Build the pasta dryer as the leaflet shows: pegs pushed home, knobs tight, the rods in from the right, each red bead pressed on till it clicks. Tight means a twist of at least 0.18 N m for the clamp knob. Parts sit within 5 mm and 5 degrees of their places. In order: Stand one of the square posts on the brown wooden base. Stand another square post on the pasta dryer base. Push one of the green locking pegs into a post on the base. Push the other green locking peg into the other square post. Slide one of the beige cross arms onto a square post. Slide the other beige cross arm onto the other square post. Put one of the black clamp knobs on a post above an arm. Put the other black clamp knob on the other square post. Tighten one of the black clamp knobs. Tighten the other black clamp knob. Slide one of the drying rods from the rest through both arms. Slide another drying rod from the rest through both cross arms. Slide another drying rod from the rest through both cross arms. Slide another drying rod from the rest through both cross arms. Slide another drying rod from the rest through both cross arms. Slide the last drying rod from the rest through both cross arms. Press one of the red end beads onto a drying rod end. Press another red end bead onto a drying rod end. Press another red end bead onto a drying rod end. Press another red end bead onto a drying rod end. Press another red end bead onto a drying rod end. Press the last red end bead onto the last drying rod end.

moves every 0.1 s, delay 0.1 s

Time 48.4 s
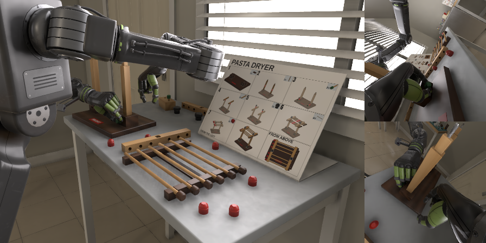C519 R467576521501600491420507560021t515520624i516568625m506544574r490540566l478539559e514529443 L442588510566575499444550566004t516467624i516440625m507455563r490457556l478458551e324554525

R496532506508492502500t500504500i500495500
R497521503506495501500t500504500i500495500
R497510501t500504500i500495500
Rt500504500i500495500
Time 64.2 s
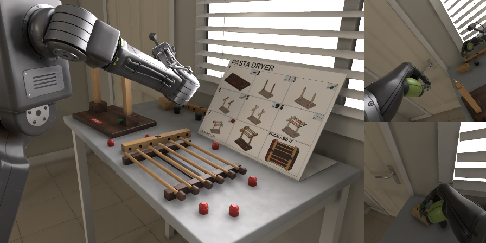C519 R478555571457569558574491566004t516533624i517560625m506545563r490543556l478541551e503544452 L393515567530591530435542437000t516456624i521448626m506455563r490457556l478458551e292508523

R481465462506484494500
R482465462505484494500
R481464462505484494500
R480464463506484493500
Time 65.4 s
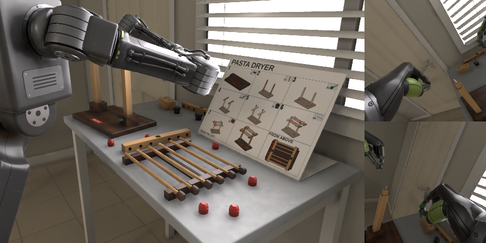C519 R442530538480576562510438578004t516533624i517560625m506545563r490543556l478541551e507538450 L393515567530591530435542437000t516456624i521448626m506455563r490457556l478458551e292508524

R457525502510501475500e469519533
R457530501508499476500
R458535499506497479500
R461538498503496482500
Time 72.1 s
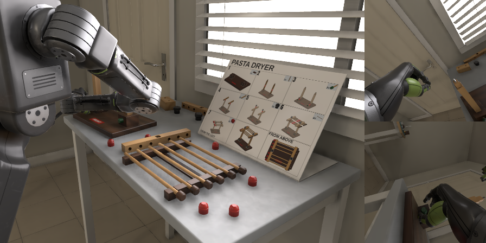C519 R398588547525562574440449562017t515524624i515569625m507543574r490541566l479539559e473557470 L393515567530591530435542437000t516456624i521448626m506455563r490457556l478458551e292508524

R500499499t500504500i500495500
Rt500504500i500495500
Ri500495500
Rt499503500i500495500
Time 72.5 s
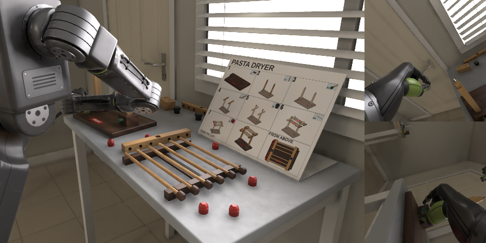C519 R398588547525562574440449562008t516529624i516562626m507543574r490540566l479539559e473557470 L393515567530591530435542437000t516456624i521448626m506455563r490457556l478458551e292508524

Rt499504500i500495500
Ri501495500
Rt500504500i501494500
Rt500504500i500494500
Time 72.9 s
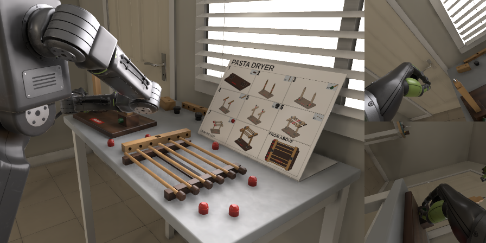C519 R398588547525562574440449562001t515533624i516556626m507543574r490540566l479539559e473557470 L393515567530591530435542437000t516456624i521448626m506455563r490457556l478458551e292508524

Rt500504500i500494499
Rt500504500i501496499
Rt500504500
Rt500504500
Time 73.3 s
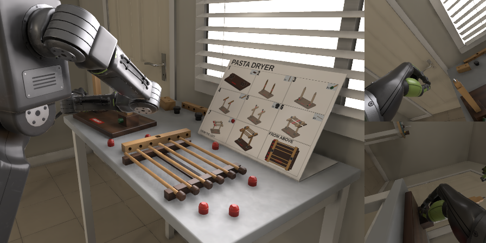C519 R398588547525562574440449562000t515538624i517551625m507543575r490540566l479539559e473557470 L393515567530591530435542437000t516456624i521448626m506455563r490457556l478458551e292508524

R501498499t500505500
R501498500t500502500
R502499501t501507497i501492497m500500498r500500499l500501499e500496503
R503499501t501513495i502486495m500500497r500500497l500500498
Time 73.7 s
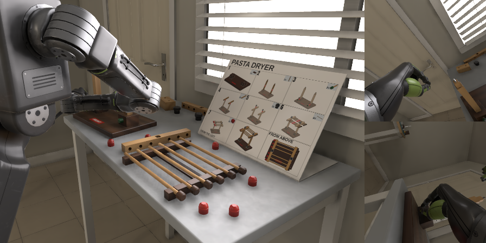C519 R398588548525562574440449562000t515540625i517551625m507543574r490540566l479539559e473556471 L393515567530591530435542437000t516456624i521448626m506455563r490457556l478458551e292508524

R504499502t502518493i503482493m500500497l501500497
R504499502m500500497r500500497l501500497
R504498501m500500497r500500497
R504499501t501511497i501491497m500500497r500500497l500500498
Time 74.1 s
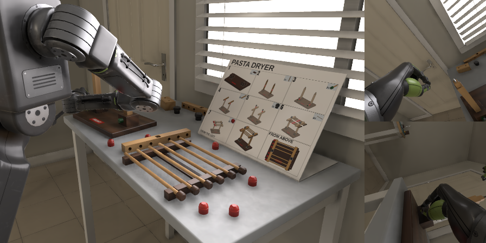C519 R399588548524562574440449562000t515540624i517549625m507543570r490540562l479539556e473556471 L393515567530591530435542437000t516456624i521448626m506455563r490457556l478458551e292508524

Rt500510497i501493497m500500497r500500497l500501498
Rt501509498i501494498m500501498r500501499l500501499
Rt500504499i500499500m500500501r500501501l500500501
Rt500503500i500501501m500500504r500501503l500500503
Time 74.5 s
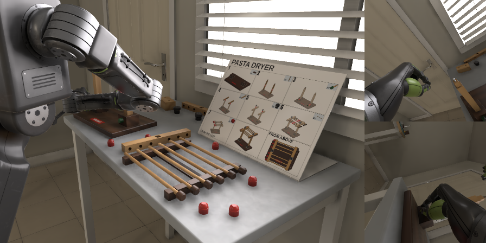C519 R399588549524562574440449562000t515540625i517551625m507544567r490540560l479540554e474555471 L393515567530591530435542437000t516456624i521448626m506455563r490457556l478458551e292508524

Rt501515495i502487495m500500503
Rt501519493i503482493m500500498r499501498l500501499
hold
Rt501515495i502486495m500500497l500501498
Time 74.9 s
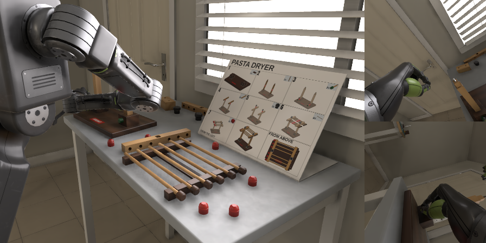C519 R399588549525562574440449562000t515542625i518550625m507544568r490541560l478541555e474556471 L393515567530591530435542437000t516456624i521448626m506455563r490457556l478458551e292508524

Rt500504499i499497499l500500499
Rt500502499i499500500m500500502r500500502l501499502
Rt500508497i501494498m500500504r500499503l501499503
Rt501515494i503485494m500500502r500500501l501499501
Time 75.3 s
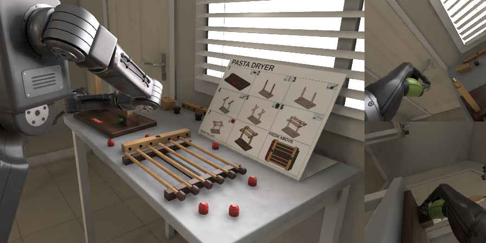C519 R399588549525562574440449562000t515541625i516552626m507544569r490541562l479540556e474556471 L393515567530591530435542437000t516456624i521448626m506455563r490457556l478458551e292508524

R502499500t501518493i503482493m500500498r500501498l500500498
Rt501519493i502481492r500500497
Rt501517493i501483492m500500497r500501497l500501498
Rt500509497i499491497m500500497l500501498
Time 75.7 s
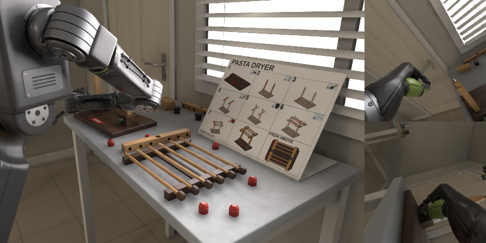C519 R399588549525562574440449562000t515542625i518551626m507544567r490541559l478540554e474556471 L393515567530591530435542437000t516456624i521448626m506455563r490457556l478458551e292508524

Rt501515494i501486494m500501499l500501499
Rt501517494i503483493m500501499r500500499
Rt501515494i502485494r500500499l501500499
Rt501517494i502484493m500500499
Rt501516494m500500499r500501499
hold
Rt501517493i503483493m500500499
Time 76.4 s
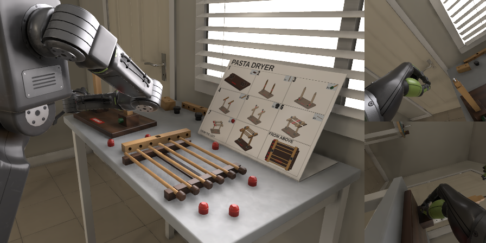C519 R399588549524562574440449562000t515542625i517551626m507545564r490543557l479541552e474556471 L393515567530591530435542437000t516456624i521448626m506455563r490457556l478458551e292508524

Rt501518493i503482493r500500499
Rt502518493l500501499
Rt501514495i501485494
Rt501510496i500489496m500500501r500500501l500500501
Rt501512496i501488496
Rt501514494i502485494
Rt501515494
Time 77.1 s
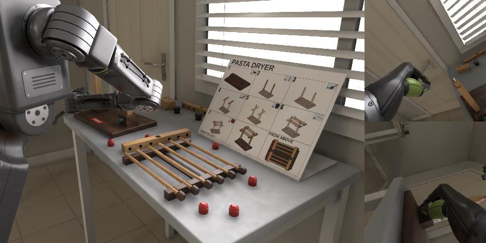C519 R399588549524562574440449562000t515542624i518551626m507545564r490542557l478541552e474555471 L393515567530591530435542437000t516456624i521448626m506455563r490457556l478458551e292508524

hold
Rt501517494i503483493r500500499
Rm500500499l500500499
Rt502516494i503484493
Rt501514495i501485494
Rt501515494l501500500
Rt501516494i503483493
Rt501514495i502485494
Ri502485494m500500501
hold
Rt502515494i503484494
hold
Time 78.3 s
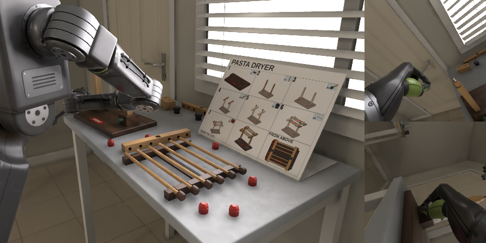C519 R399588549524562574440449562000t515542625i517551626m507545564r490542557l479541552e474556471 L393515567530591530435542437000t516456624i521448626m506455563r490457556l478458551e292508524

Rt501514495i502485495
Rt501511496i501489496r500500501l500500501
Rt501509497i502491497m500500501
Rt500504499i500497499m500499503r500499503l500499503
Rt501509497i502492497m500499503
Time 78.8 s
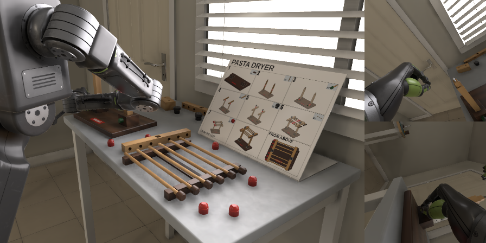C519 R399588549524562574440449562000t515541625i517551626m507544566r490542558l478541553e474555471 L393515567530591530435542437000t516456624i521448626m506455563r490457556l478458551e292508524

Rt501510497i502491497
Rt500502499i500499500m500500502r500500502l501499501
Ri499500500m500500504r500499503l501499503
Rt501513496i501489496
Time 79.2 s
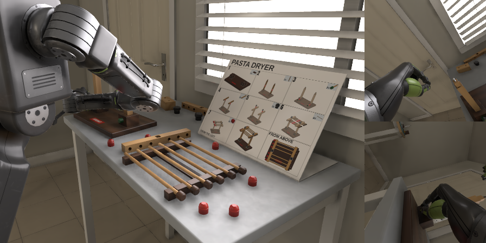C519 R399588549524562574440449562000t515541625i517552626m507543569r490541562l479540556e474555471 L393515567530591530435542437000t516456624i521448626m506455563r490457556l478458551e292508524

Rt501519493i503481492m500500499r500500499l500501499
Rt501518493i503483493m500500497r500500497l500500498
Rt501513495i502488495m500500497l500500498
Rt501515494i503485494m500500497r499501497l500501498
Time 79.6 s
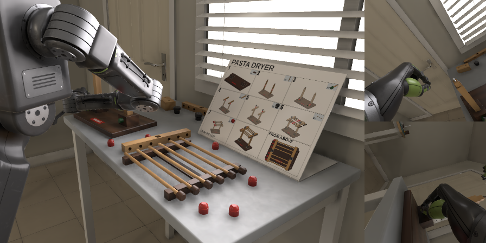C519 R399588549525562574440449562000t515542625i517551626m507544568r491541560l479540555e474555471 L393515567530591530435542437000t516456624i521448626m506455563r490457556l478458551e292508524

Rt501517493i503483493m500500497l500501498
Rt501518493i501481492m500500497r500501498l500501498
Ri500482492m500501498r500501498l500501498
Rt501515494i501484493m500501498
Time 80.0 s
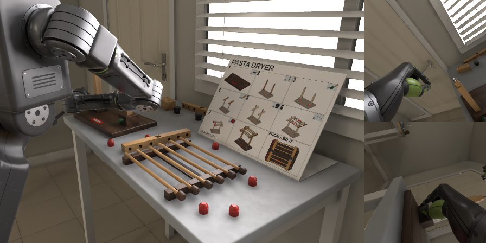C519 R399588549525562574440449562000t515542624i517551626m507544565r490542557l478541552e474556471 L393515567530591530435542437000t516456624i521448626m506455563r490457556l478458551e292508524

Rt501515495i502485494m500501499
Rt502517494i503483493
Rt502517493
Rt502514495i502485494
Rt501514495m500500501
Ri500484494
hold
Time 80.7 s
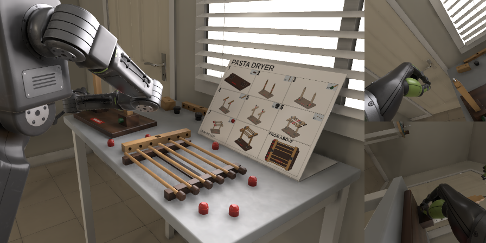C519 R399588549525562574440449562000t515543625i518552626m507545564r490542557l478542552e474556471 L393515567530591530435542437000t516456624i521448626m506455563r490457556l478458551e292508524

Rt501513495i502485494r500500501
Rt501512495i502487495l501499501
Ri502487495m500500501
Rt502515494i502484493
Rt502518493i503482492m500500499
Ri504481492r500501499l500501499
R498496495i503481492
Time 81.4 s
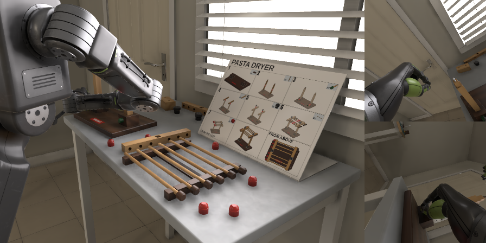C519 R399588549525562574440449562000t515543624i518552626m507545564r490542558l479541552e474556471 L393515567530591530435542437000t516456624i521448626m506455563r490457556l478458551e292508524

R492493489m500500499r500501498
R496484484500502501500t503517494i503482493l500500499
R507473481500504502500t503516494i503484493e509495499
R519465482500505503500t503514495i502486494r500499500l501500500e518489498
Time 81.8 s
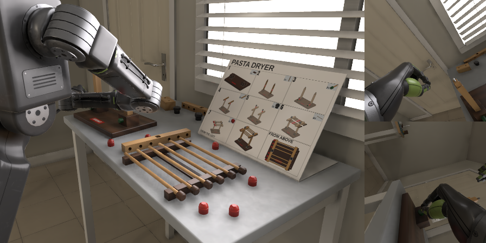C519 R399582543526563574443448564000t514543624i518551626m507545563r490543556l478542551e475555470 L393515567530591530435542437000t516456624i521448626m506455563r490457556l478458551e292508524

R526461484500505503500t503513495i501487495m500500501r500499501l501500501e522487496
R530460486499506504500t503517493i503483493e522487495
R531459488499507504500t503516494e521486496
R531458492499508505500t503514495i503485494e519484497
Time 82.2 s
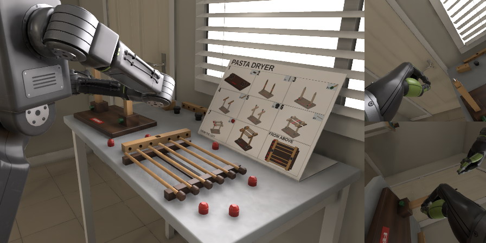C519 R411565537528565571452446569000t513543624i516552626m507545564r490542557l479542552e485549468 L393515567530591530435542437000t516456624i521448626m506455563r490457556l478458551e292508524

R531458497499508505500i503485494e517482499
R532459503498509506500i503485494e514480501
R532460509498509506500t503516494i501484493e513481501
R532461515498510507500e510479503
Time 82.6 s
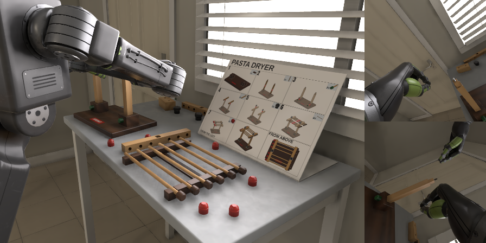C519 R425548539531569565466444576000t514543624i521551626m507545564r490542557l479542552e492541467 L393515567530591530435542437000t516456624i521448626m506455563r490457556l478458551e292508524

R531463520497510508500e508479505
R530464524497510508500t503516494i500483493e505479507
R530465525497510507500m500500499
R528466524498510507500t503514495i501485494
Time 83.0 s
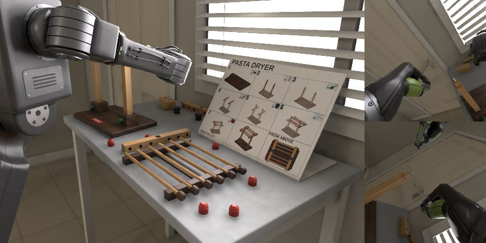C519 R438533549532576556484446582000t512543624i517551625m507545564r490542557l479542552e494532470 L393515567530591530435542437000t516456624i521448626m506455563r490457556l478458551e292508524

R526468523498509507500t503506498i500494498m500500501r500500501l500499501
R521475518498507506500t503501500i499500500m500499505r500499504l500498503
R515482512499505504500m500499507r500498506l500498505
R509490506500503502500t504514495i502488495r500499504
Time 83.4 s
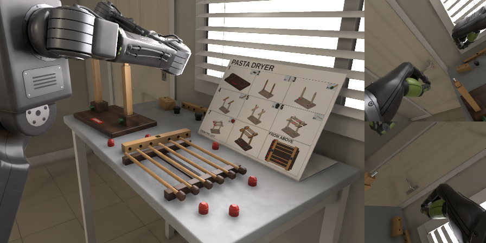C519 R447522557531581550498448585000t513541625i517552626m507544568r490541561l478540555e493526473 L393515567530591530435542437000t516456624i521448626m506455563r490457556l478458551e292508524

Rt503516495i502486495m499500500r499500500l500501500
R500498498t503517494i502485494m500500497r500500497l501501498
Ri503484494r500500497l501501498
Rt504512496i502488496m500500497r500501498l500501498
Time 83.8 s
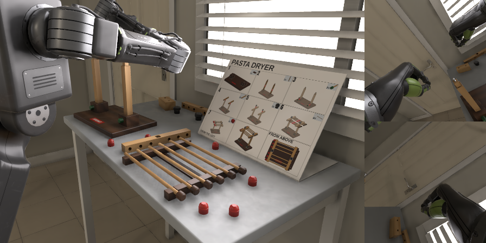C519 R448521558531581550499447585000t512543624i517551625m506544567r490541560l479540555e493526474 L393515567530591530435542437000t516456624i521448626m506455563r490457556l478458551e292508524

Rt504511496i502489496
Rt504505499i501496499m500500501r500501500l500499500
Rt503501500i500501500m500500504r500499503l501499503
Rm500500506r500499505l501499504
Rt503508497i501495498m500500504
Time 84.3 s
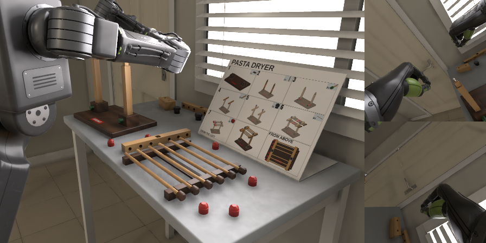C519 R448521558531581550499447585000t513540625i517551625m506544569r490541561l479540555e493526474 L393515567530591530435542437000t516456624i521448626m506455563r490457556l478458551e292508524

Rt502503499i499500500m500500503l500499502 B502506493
Ri499501500m500500502r500500502l500499502 B508517477
Rm500500502 B514530459
Rt503513496i502491497m500500499r500500499l500501499 B518540447
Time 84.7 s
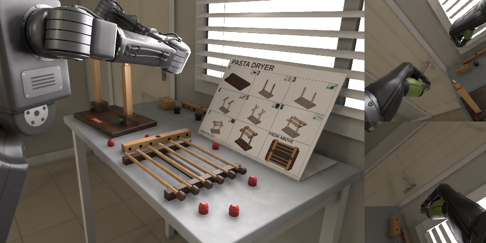C519 R451521557533580549503447585000t513540625i517551625m506544573r490541565l479539559e491526473 L397515569531591529432542440000t516456624i521448626m506455563r490457556l478458551e294508536

R496501505t502504499i500501500m500500499r500500499l500501499 B520544443
Ri500501500m500500499r500499500 B519541445
Rm500500501l500499501 B516534454
Rm500500502r500500501 B510522470
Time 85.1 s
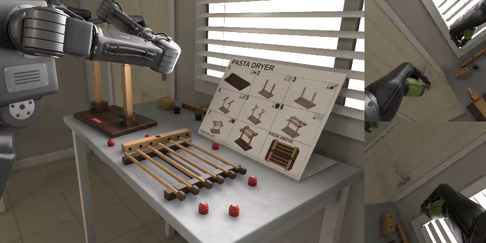C519 R458522564541581542517448584000t513540625i517550625m506544572r490540565l478540558e485526471 L406516585536591522423542451000t516456624i521448626m506455563r490457556l478458551e300508565

Rr500500501 B504508488
Rl501500501
hold
hold
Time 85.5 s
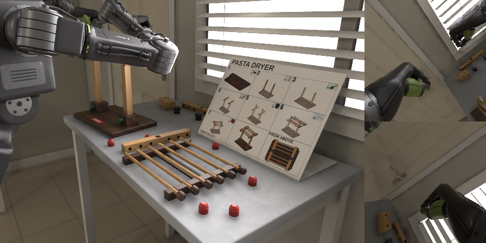C519 R462521562542581541520447583000t513539625i517550625m506544574r490540566l479539559e484526470 L411515585536591522421542455000t516456624i521448626m506455563r490457556l478458551e302508568

hold
hold
hold
hold
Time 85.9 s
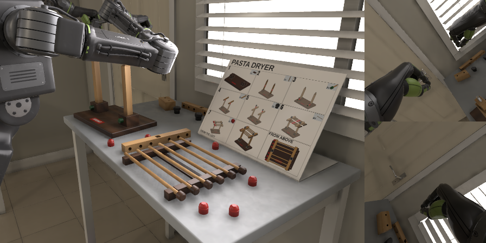C519 R461522564543581541520448583000t513539625i517550625m506544574r490540566l479539560e484526471 L410516586536591521422542454000t516456624i521448626m506455563r490457556l478458551e301508568

hold
hold
hold
hold
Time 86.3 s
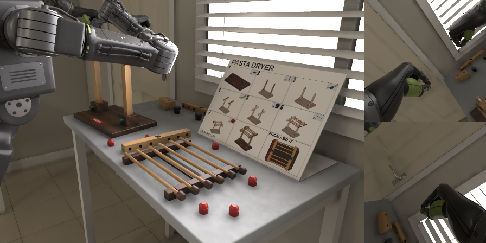C519 R461521563543581541520447583000t513539625i517550625m506544574r490540566l479539560e484526470 L410515585536591521422542455000t516456624i521448626m506455563r490457556l478458551e301508568

hold
hold
hold
hold
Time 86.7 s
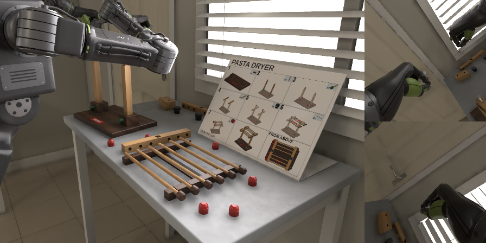C519 R461521563543581541520447583000t513539625i517550625m506544574r490540566l479539560e484526470 L410515586536591521422542454000t516456624i521448626m506455563r490457556l478458551e301508568

hold
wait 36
Rt502503500i499502501
Rt502494501i499514503m500501507
Rt501479503i500531504m499510530
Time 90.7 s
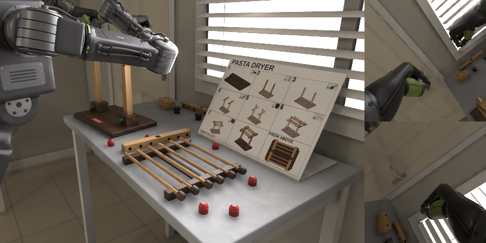C519 R461521563543581541520447583000t513540625i517552626m506544574r490540566l479539560e484526470 L410515586536591521422542454000t516456624i521448626m506455563r490457556l478458551e301508568

Rt501460501i504540501m499538547
Rt501457496i505536497m501559539
Ri505523496m501550518
Rt500485496i504514496m501525502
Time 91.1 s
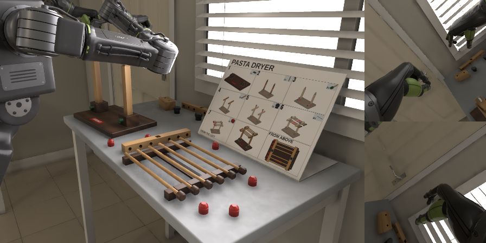C519 R461521563543581541520447583081t515497625i520596627m506591626r490540566l479539560e484526470 L410515586536591521422542454000t516456624i521448626m506455563r490457556l478458551e301508568

Rm500508500
Rm500503500
hold
hold
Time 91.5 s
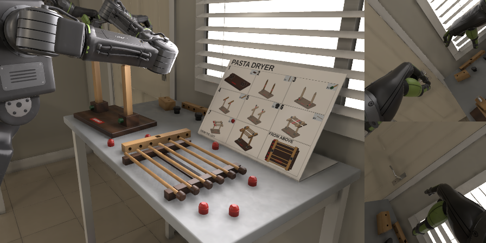C519 R461521563543581541520447583096t515488623i523602626m506606626r490540566l479539560e484526470 L410515586536591521422542454000t516456624i521448626m506455563r490457556l478458551e301508568

hold
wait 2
R507505495501501501500t500513502i500495500m500493500
R515513490502501502500t500518502i500491500m500488500
R525522485503502503500m500489500
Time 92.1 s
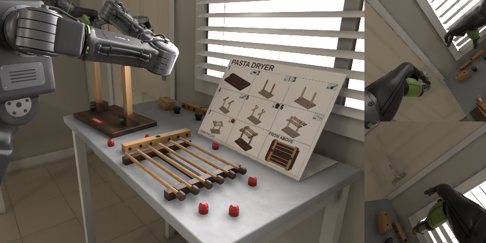C519 R464524562542581542521447582083t515499625i523595627m506599626r490540566l479539560e485528467 L410515586536591521422542454000t516456624i521448626m506455563r490457556l478458551e301508568

R532529481504503505500t500511500i501496498m500489500
R536534479504504506500t500511500i501493499m500489500
R537535480504504505500t500512500i500490500m500488500e509520458
R536536484504505506500t500510500i500488500m500488500e506516463
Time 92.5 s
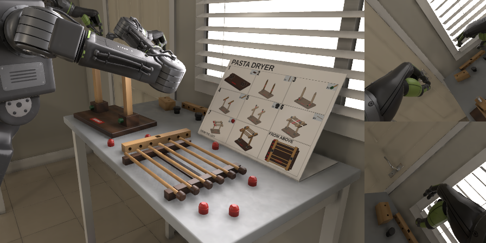C519 R479538554538581544530444577056t515514625i524586626m506584626r490540566l479539560e490538450 L410515585536591521422542455000t516456624i521448626m506455563r490457556l478458551e301508568

R536538488502506507500t500502500i500489500m500489500
R536539493501507507500t500502500i500495500m500494500
R536539498500508507500t500499500i500499500m500499500
R535540504498510507500t500505499i500498500m500497499l500500499
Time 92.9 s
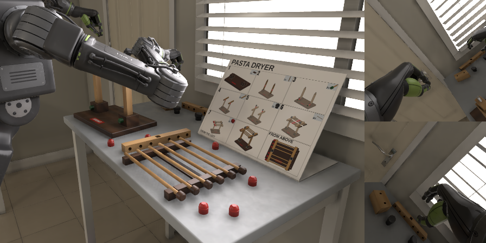C519 R494556551533584542544447573043t515518625i524577626m506575626r490540566l479539560e490544440 L410515585536591521422542454000t516456624i521448626m506455563r490457556l478458551e301508568

R533541508497511508500t500502500i500497500m500499500l500501500
R530541513496512509500t500505499i500496499m500497499e490507521
R529539518494512509500t500499500i500499500m500501500l500500501e489503530
R526536521493512508500t500499500e486501538
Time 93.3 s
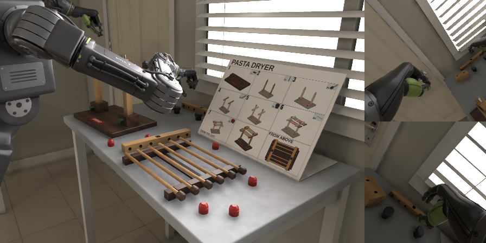C519 R508574557527591531562459567036t515522624i524573625m506573625r490540566l479539560e485548448 L410515585536591521422542454000t516456624i521448626m506455563r490457556l478458551e301508568

R522533521494512508500e483499541
R516524517495509506500
R510515511497506504500
R505507505
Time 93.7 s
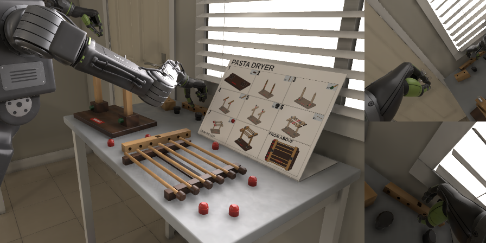C519 R516587564522596520574471560039t515520624i524574626m506574625r490540566l479539560e480547462 L410515586536591521422542454000t516456624i521448626m506455563r490457556l478458551e301508568

R501500501500501500500
hold
hold
R500499499
